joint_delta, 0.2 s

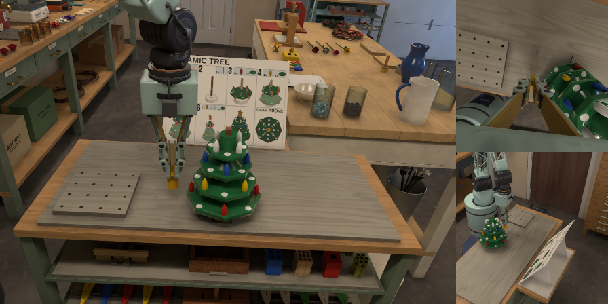R joints 35 10 130 0 40 -40, 441 -284 115, 1 -1 -100, 10 -99 1, 6. Torso joints 5. Camera -282 -390 613, 85 -3 -52, 0 -100 6

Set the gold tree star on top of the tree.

R499502422498580665494
